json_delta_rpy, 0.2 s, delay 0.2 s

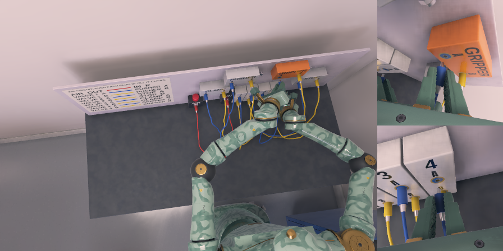R 699 -197 113, 71 1 -71, 1 -100 -1, 13. L 700 -153 304, 71 -56 -44, 0 -62 78, 12. Base. Camera 354 263 1305, 23 -3 -97, -13 -99 0

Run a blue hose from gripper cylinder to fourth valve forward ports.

{"right": {"grip": 0.00}, "left": {"grip": 0.00}}
